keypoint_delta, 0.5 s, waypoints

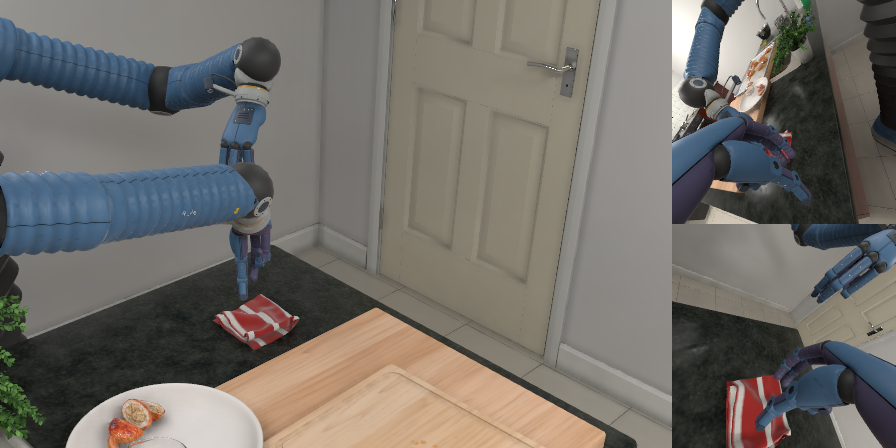R -130 780 1351, 0 100 -4, 5 4 100, 50, tips 15 10 144, 24 75 142, 6 75 142, -9 32 71. L -163 691 1566, 1 100 3, 19 -3 98, 42, tips 14 -13 144, 24 -70 143, 6 -70 142, -9 -32 71. Camera 1777, 1 44 90, 100 -3 0

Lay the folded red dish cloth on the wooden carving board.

R500564504497500497500500506t500498499i500500500m500500500r500500500 L500500500501500504499500495t500500500i500500500m500501500r500500500
